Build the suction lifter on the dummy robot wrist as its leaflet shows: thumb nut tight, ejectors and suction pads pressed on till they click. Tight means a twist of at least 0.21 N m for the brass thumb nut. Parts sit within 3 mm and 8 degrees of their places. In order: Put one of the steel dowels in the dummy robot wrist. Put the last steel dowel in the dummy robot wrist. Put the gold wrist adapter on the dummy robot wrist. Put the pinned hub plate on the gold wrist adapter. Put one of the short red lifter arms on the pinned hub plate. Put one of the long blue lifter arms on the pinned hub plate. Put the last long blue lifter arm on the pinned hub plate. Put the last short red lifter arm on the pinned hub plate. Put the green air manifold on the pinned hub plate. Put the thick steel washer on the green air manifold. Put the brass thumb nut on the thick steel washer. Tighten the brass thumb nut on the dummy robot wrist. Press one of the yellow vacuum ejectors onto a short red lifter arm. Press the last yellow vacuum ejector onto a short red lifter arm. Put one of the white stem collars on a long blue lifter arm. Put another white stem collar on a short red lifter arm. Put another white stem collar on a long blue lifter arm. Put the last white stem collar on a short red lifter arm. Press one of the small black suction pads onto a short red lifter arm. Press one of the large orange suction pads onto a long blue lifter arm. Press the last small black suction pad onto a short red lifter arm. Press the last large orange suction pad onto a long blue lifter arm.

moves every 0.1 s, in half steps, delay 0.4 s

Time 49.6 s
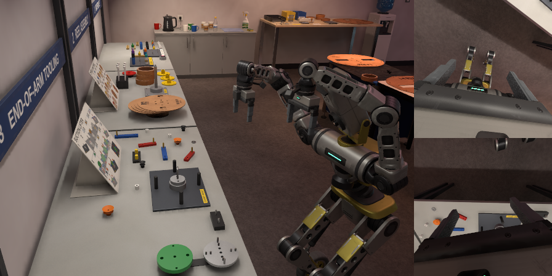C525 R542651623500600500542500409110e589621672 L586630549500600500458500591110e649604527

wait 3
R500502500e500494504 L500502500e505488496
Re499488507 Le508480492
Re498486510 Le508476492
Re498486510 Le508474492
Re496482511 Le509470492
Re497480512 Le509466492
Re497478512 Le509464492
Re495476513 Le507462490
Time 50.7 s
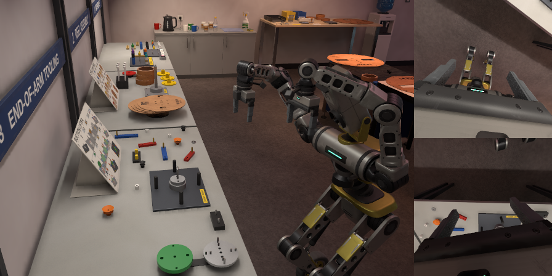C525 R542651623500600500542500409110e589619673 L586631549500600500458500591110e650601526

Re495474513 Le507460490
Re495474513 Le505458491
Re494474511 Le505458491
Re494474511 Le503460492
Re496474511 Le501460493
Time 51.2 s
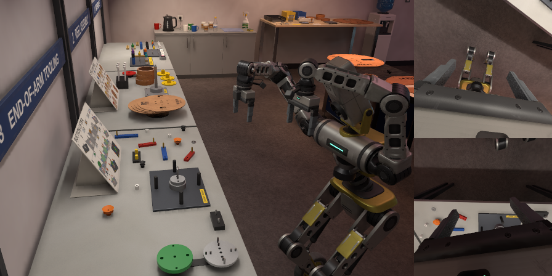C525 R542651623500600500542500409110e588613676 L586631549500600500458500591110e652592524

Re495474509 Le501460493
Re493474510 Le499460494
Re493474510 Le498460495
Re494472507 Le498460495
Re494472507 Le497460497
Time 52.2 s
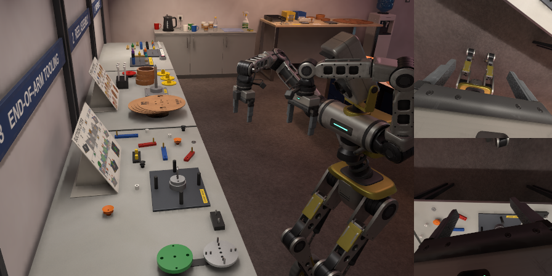C525 R542651623500600500542500409110e585599681 L586631549500600500458500591110e652570520

R500498500
Re498492501 Le498492501
hold
hold
hold
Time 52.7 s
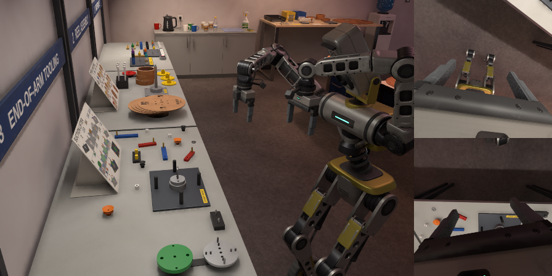C525 R542651623500600500542500409110e584594682 L586630549500600500458500591110e651563520

hold
hold
B499500492
B498500478
R501500502 B496500462
R502500504 B494500449
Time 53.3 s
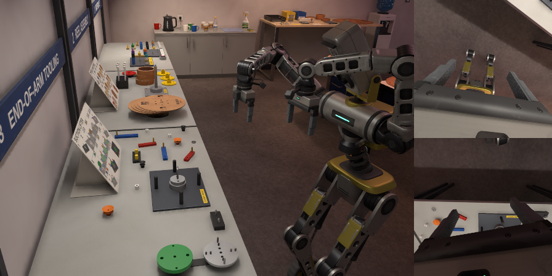C525 R542651623500600500542500409110e584593682 L586631549500600500458500591110e651562520

B493500439
L501500502 B492501433
L499500503 B492501431
B492501434
B494500442
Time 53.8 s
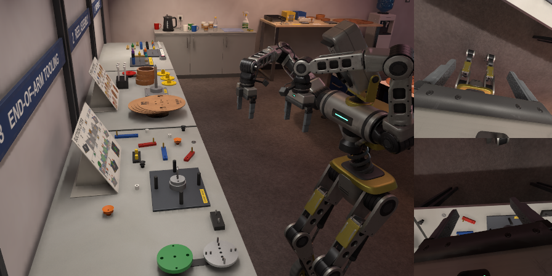C525 R548651636500600500533500405110e595593691 L584630557500600500467500595110e645562522

B495500453
L499500498 B496500467
B498500483
B502500493
R497500497 L498500496 B510500490
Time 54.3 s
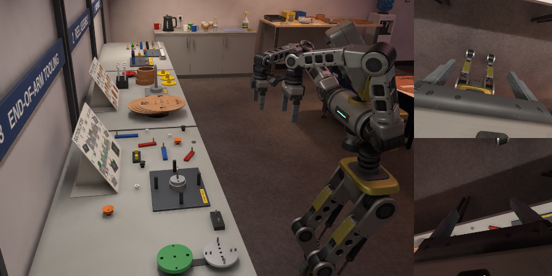C525 R567651664500600500508500400110e626593705 L582630579500600500492500600110e633562530

B520500480
R496502502 B530499468
B539498458
R499500503 B546498450
R501500502 L499500503 B553498442
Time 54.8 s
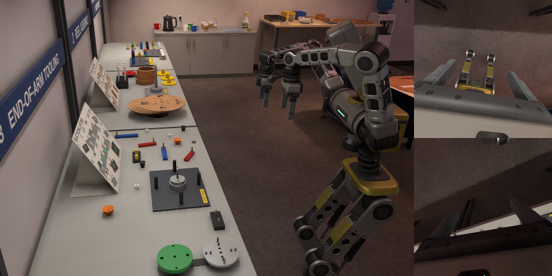C525 R572650672500600500500500400110e634593708 L580630586500600500500500600110e624562533

L499500503 B559497436
B563496431
B566495428
B567495427
B568495427
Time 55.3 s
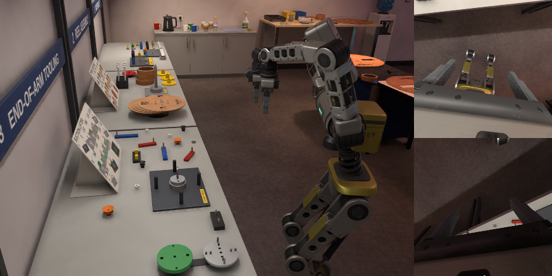C525 R565650687500600500484500401110e632593713 L559630601500600500516500599110e597562541

B566496428
B563496431
B559496435
B554497441
B547498449
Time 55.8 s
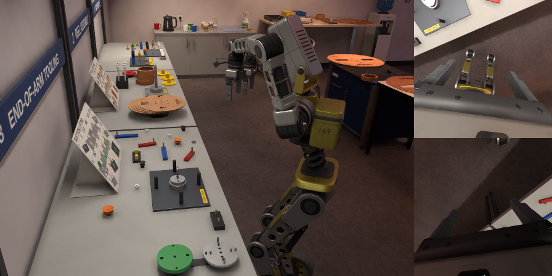C525 R558651719500600500455500410110e630593724 L527630638500600500544500590110e541562573

B539498457
B531499466
B522500477
R499500498 B512500488
L500500496 B503500498
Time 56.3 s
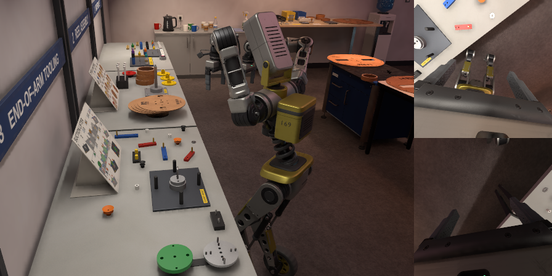C525 R559651741500600500438500422110e631593730 L512630669500600500562500578110e516562598

R499498498 B500500506
B501500515
R498500501 B504500524
B505500532
R498500501 L497500499 B506500539
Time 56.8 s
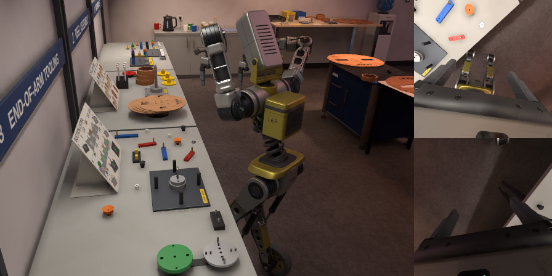C525 R561651749500600500432500427110e631593733 L508630681500600500568500573110e506562610

B507500546
R497500499 B508501553
B508501560
B509501566
B510500570
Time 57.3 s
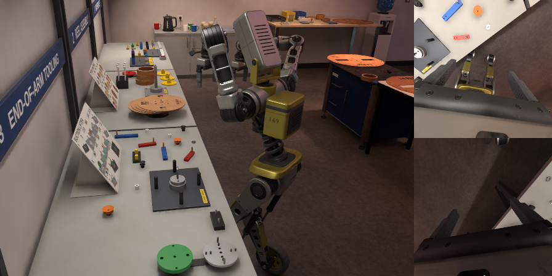C525 R547651748500600500440500420110e619593739 L502630675500600500560500580110e507562604

L500500500 B510500574
B510501577
B511501579
B512501581
B511501582
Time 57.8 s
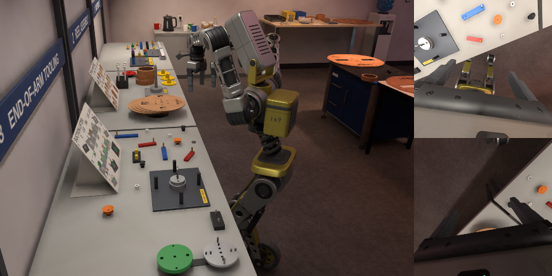C525 R516651741500600500460500408110e587592749 L489630659500600500540500592110e510562591

B511501582
B511501581
B511500578
B510500575
B510501572
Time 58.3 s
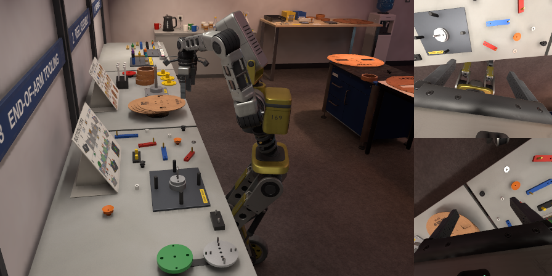C525 R475651719500600500492500400110e536592749 L477630632500600500507500600110e521562574

B509501568
B509501562
B508500556
B507500550
B506500543
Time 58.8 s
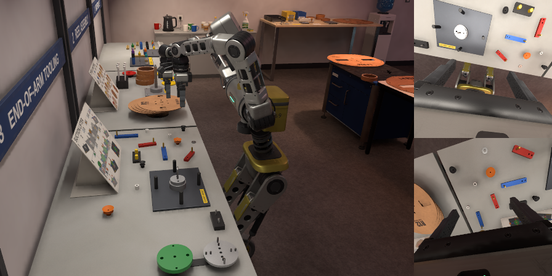C525 R451651693500600500519500402110e505592740 L475630610500600500481500598110e531562566

B505500536
R501500502 B504500528
B502500519
B501500511
R501500502 L499500503
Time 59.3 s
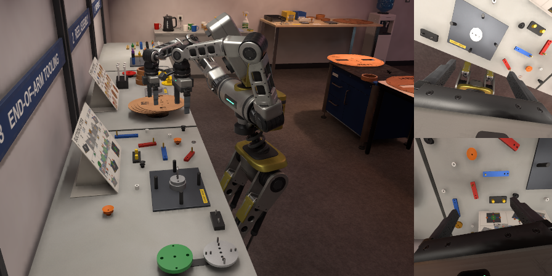C525 R436651668500600500539500408110e480592725 L477630592500600500461500592110e541562561

L499500503
hold
hold
hold
R506506513500512500500 L506514489500498500460e501504482
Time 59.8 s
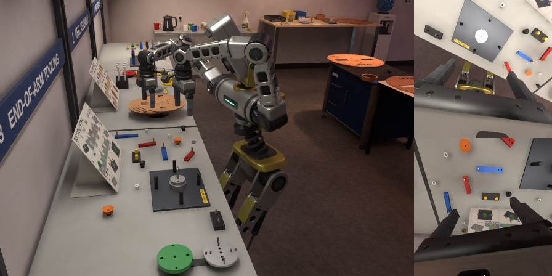C525 R433651660500600500545500410110e473593720 L479630587500600500455500589110e544562560

R513512529500526500500 L514530477500494500460e504510459
R519520548500542500500 L525548458500492500460e506518434
R526526565500556500500 L533562446500490500460e507528416
R528528564500556500500 L532564449500488500474e508532418
R526526559502552499500 L528556455500490500500e507534431
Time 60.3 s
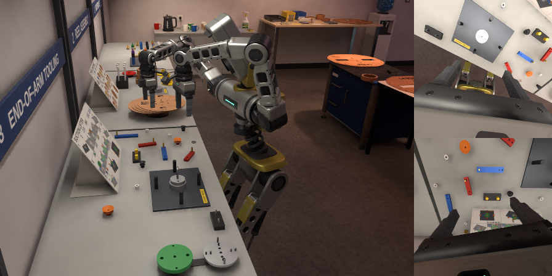C525 R434652662500600500539500408110e474593721 L480633585500600500454500589075e544562558

R521524552502546499500 L525550458500492500500e508534440
R516518541500536500500e512584527 L520538467500492500500e506528454
R512512527502524499500 L514526477e503520468
R510510524502520499500 L511522480500496500500e502518475
R510512524502520499500 L511522480500496500500e505518476
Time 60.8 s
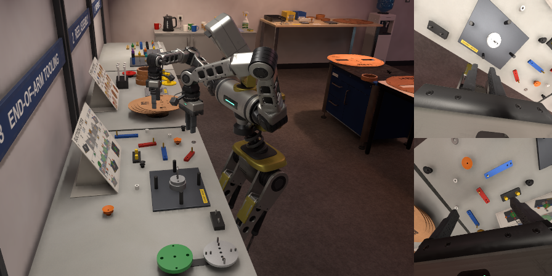C525 R441658678500600500492500400110e481610736 L488648572500600500446500584024e546569538

R510510524500520500500 L512522482500496500500e505520476
R510508524500520500500 L512522482498496501500e505520476
R513512529500526500500e543472508 L516530476499496498500e508528468
R520522550500544500500e565464509 L525550458499492498500e515552445
R529530570500562500500 L533570442500488500500e527578427
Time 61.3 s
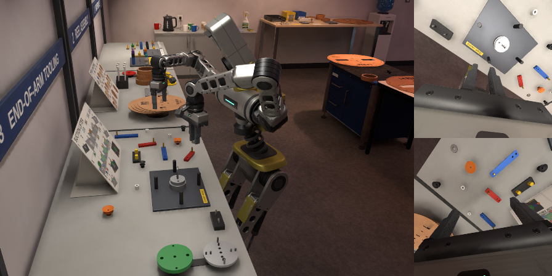C525 R444662685500600500469500405110e488616741 L491655566500600501442499582024e548576528

R534530577500568500500 L539576435500486500500e537592425
R531530571500564500500 L542578436500486500500e546600432
R525528563500554500500 L540578437498486501500e554602444
R520522550502542499500 L537576436498486501500e560602458
R514514533502530499500 L535576436500486500500e564596472
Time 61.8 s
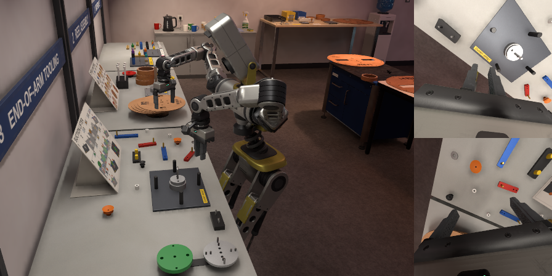C525 R450668699500600500433500425110e504605742 L498669555500600501436500577024e551588516

R509508520500518500500 L535574441500488500500e563584483
R504502509500508500500 L530564450498490501500e550562494
L523552462497492499500e536542497
R500502500 L514538477
L508524488500498500500
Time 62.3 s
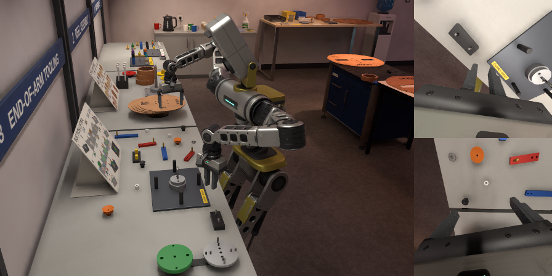C525 R456674712500600500409500459110e518598741 L508690537500600501426499568024e567616502

hold
hold
hold
hold
L499516498
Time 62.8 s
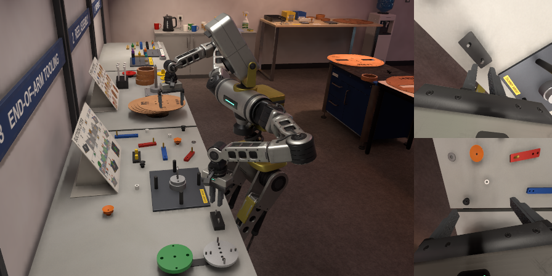C525 R456674713500600500408500461110e519598740 L513701530500600500423500564024e576626501

L500532496
L500540496
L501540497e495520498
L502532499
L500520500
hold
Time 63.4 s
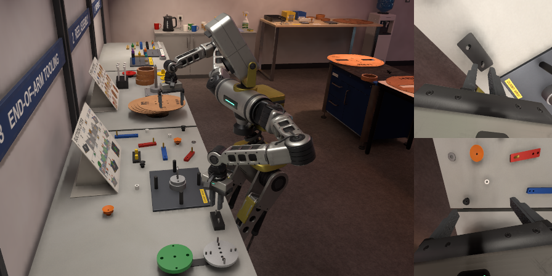C525 R456674713500600500408500461110e519598740 L513706529500600500423500564024e575627500

L501504502
hold
hold
L500498500500500500476
hold
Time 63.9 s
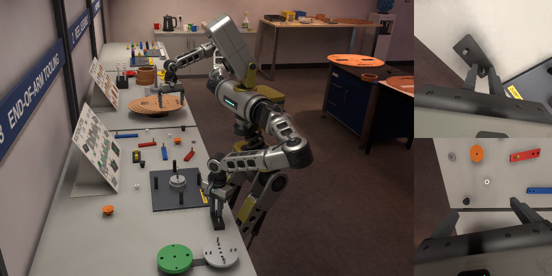C525 R456674713500600500408500461110e519598740 L513712529500600500423500564024e573630500

hold
hold
L500498500
L500484500
L497464503500498500500
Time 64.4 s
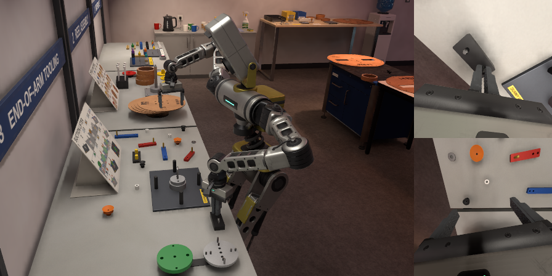C525 R456674713500600500408500461110e519598740 L513712529500600500423500564006e573630500

L492444521500490500500
L484434542500480500500
L475442563500472500500
L470456576500466500500
L462466582500464500500e405468507
L454468584502464499500e394464516
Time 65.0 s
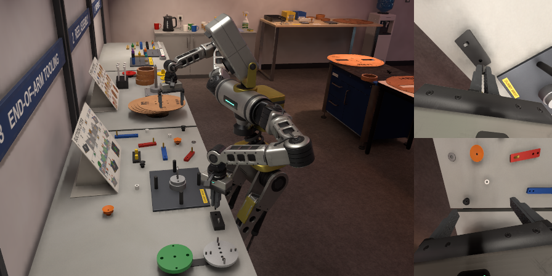C525 R456674713500600500408500461110e519598740 L511701534500600500418500558007e572628500

L447468582502466499500
L439468579500466500500
L433468575500468500500
L429468573501472502500
L428470569501472502500e415476555
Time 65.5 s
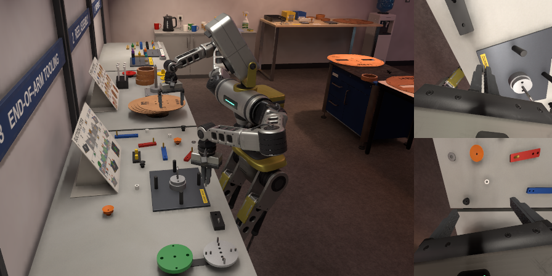C525 R456674713500600500408500461110e519598740 L501691553500600500405500532007e553621502

L427478567501472502500e421480559
L431508561501476502500e428500555
L444544551503480501500e438522549
L463562531501488502500
L482564514501494502500
